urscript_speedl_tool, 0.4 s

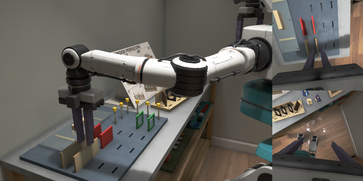R 553 188 1216, 0 100 0, 88 0 48, 128. L -165 388 648, 0 100 0, 90 0 -44, 24. Base. Camera 483, -1 34 94, 100 2 0

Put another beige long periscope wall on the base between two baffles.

speedl(in_tool([0.000, 0.000, 0.000, 0.00, 0.00, 0.00]), a=5) # right
rq_move(0) # right
speedl(in_tool([-0.003, 0.000, 0.024, 0.00, 0.00, 0.00]), a=5) # left
rq_move(207) # left
set_base([0.000, 0.000, 0.000])
